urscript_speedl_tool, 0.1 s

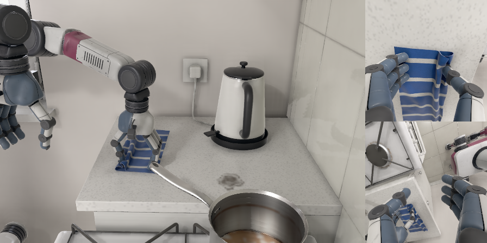R -320 333 641, 0 100 0, -96 1 29, 60, tips 0 -40 145, 23 38 147, 0 38 147, -23 38 147. L -125 485 819, -6 100 0, -99 -6 10, 65, tips 0 41 145, 23 -42 147, 0 -42 147, -23 -41 147. Camera 1416, 0 41 91, 100 0 0

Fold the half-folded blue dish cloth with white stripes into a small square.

speedl(in_tool([0.000, 0.000, 0.000, 0.00, 0.00, 0.00]), a=5) # right
rq_move(134) # right
set_thumb([0.000, 0.000, 0.000]) # right
set_index([0.000, 0.000, 0.000]) # right
set_middle([0.000, 0.000, 0.000]) # right
set_ring([0.000, 0.000, 0.000]) # right
speedl(in_tool([0.000, 0.029, -0.002, 0.00, 0.00, 0.00]), a=5) # left
rq_move(77) # left
set_thumb([0.000, 0.000, 0.000]) # left
set_index([0.000, -0.017, -0.002]) # left
set_middle([0.000, -0.017, -0.002]) # left
set_ring([0.000, -0.015, -0.002]) # left
